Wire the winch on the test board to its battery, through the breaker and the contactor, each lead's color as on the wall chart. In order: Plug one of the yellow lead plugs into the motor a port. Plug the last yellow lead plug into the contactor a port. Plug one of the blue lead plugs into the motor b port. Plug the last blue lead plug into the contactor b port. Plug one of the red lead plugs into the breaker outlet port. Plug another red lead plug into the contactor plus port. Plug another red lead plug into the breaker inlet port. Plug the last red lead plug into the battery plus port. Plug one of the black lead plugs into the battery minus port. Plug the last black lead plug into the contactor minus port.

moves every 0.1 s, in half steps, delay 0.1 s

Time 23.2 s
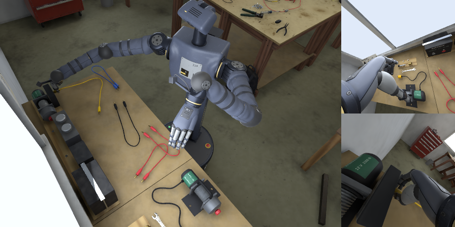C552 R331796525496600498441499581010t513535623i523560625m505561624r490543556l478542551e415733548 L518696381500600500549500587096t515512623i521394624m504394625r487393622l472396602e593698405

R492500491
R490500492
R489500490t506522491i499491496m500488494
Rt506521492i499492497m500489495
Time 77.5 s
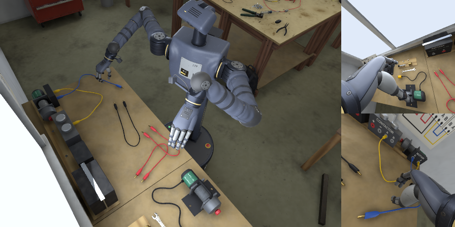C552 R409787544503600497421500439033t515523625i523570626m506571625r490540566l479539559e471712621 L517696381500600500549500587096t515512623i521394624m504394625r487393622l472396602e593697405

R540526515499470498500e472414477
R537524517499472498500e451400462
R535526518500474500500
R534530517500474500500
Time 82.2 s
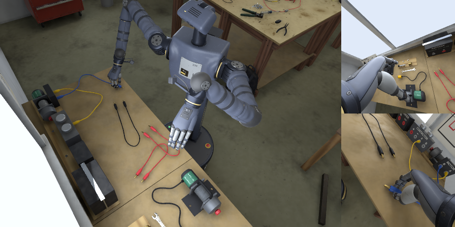C552 R425807551505600497455500411011t514534624i523559626m506561625r490540557l479541552e451690608 L517696381500600500549500587096t515512623i521394624m504394625r487393622l472396602e593698405

R494464494500508500500r500501499
R493458488501512502500
R489458483501518502500
R486466478500526500500r500502499e552528538
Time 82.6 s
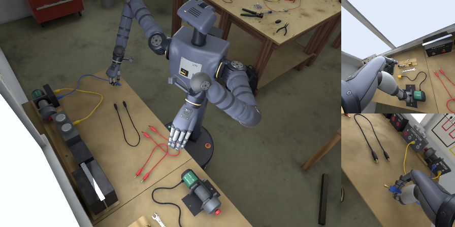C552 R423798549504600498448500415011t514534624i523559626m506561625r490541557l478541551e455686609 L517696381500600500549500587096t515512623i521394624m504394625r487393622l472396602e593698405

R484476475500532500500e557562547
R480478472498536501500
R478480472500536500500
R475482468500534500500
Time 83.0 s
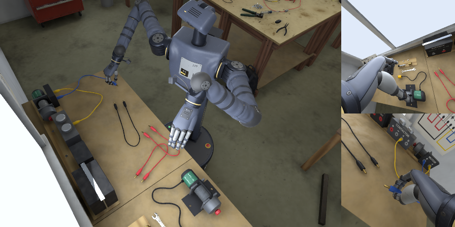C552 R419793543503600496428500430011t514534624i523559626m506561625r490543556l478541551e467697618 L517696381500600500549500587096t515512623i521394624m504394625r487393622l472396602e593698405

R473484465500534500500
R476486461500534500500
R475488459501534502500
R474488458501534502500
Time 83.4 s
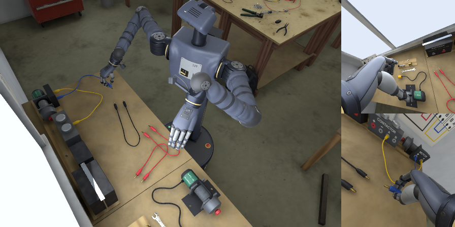C552 R413790535503600495413500451011t514534624i523559626m506561625r490543556l478541551e466713620 L517696381500600500549500587096t515512623i521394624m504394625r487393622l472396602e593698405

R474488458502534499500
R474490458502536499500e431530461
R474494458500536500500
R475494459500534500500
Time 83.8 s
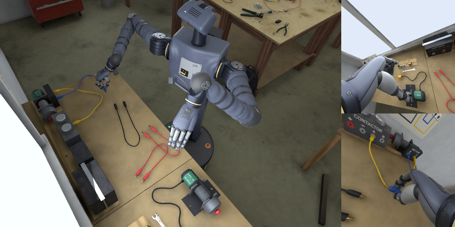C552 R407787526501600495403500477011t514534624i523559626m506561625r490543556l478541551e453722613 L517696381500600500549500587096t515512623i521394624m504394625r487393622l472396602e593698405

R477496463500534500500t503517495i499490496
R477498463501534502500e425476433
R478500464501534502500
R481500465500536500500
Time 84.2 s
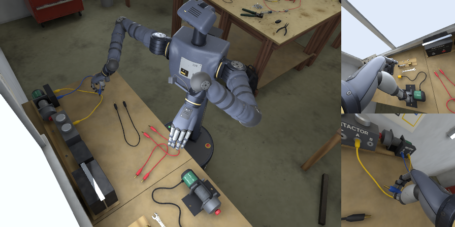C552 R402786517499600495400499503011t514534625i524559626m506561625r490543556l478541551e437720600 L517696381500600500549500587096t515512623i521394624m504394625r487393622l472396602e593697405

R484502463500536500500
R486502462500534500500
R488502462500534500500
R488502462500534500500e461486423
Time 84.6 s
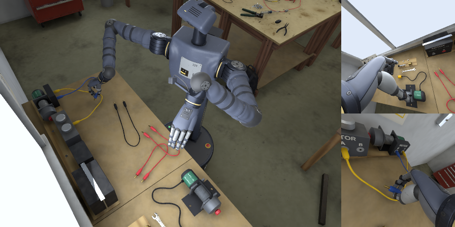C552 R398787509498600495404500530011t514534625i524559626m506561625r490543556l478541551e424715584 L517696381500600500549500587096t515512623i521394624m504394625r487393622l472396602e593697405

R487506464500534500500
R488506465500534500500
R488508465500534500500t504517494
R487508464500534500500e481498427
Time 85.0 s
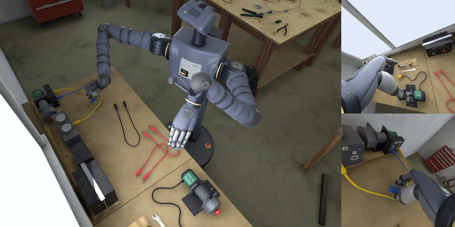C552 R395789501496600495416499554011t514534625i524559626m506561625r490543556l478541551e416711567 L517696381500600500549500587096t515512623i521394624m504394625r487393622l472396602e592698405

R486506462500534500500
R484510463502534499500
R479510463500534500500
R478510464500532500500
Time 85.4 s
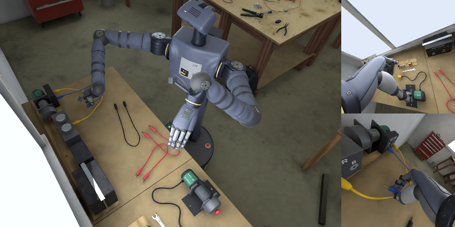C552 R391791493496600497433499574011t515534625i525559626m506561625r490543556l478541551e413711551 L517696381500600500549500587096t515512623i521394624m504394625r487393622l472396602e593698405

R475512468500528500500
R477514474500518500500
R481516481500508500500
R487514487498502501500
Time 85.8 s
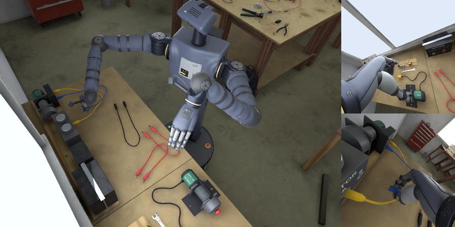C552 R386794486495600498447499585011t515534625i525559626m506561625r490543556l478541551e413713539 L517696381500600500549500587096t515512623i521394624m504394625r487393622l472396602e593698405

R492510495
R496504498
hold
hold
